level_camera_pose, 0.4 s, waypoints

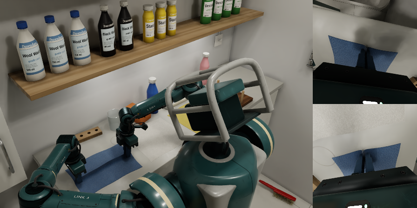R -134 901 935, -4 100 -4, 62 0 -78, 6. L -321 901 783, 4 100 4, -64 0 77, 3. Base. Camera 916, 0 56 83, 100 0 0
R467725484496600496562500422006 L420725446504600504436500577003 B500500500

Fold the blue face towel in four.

R467724484495600496561500421001 L420724446504600504437499578000
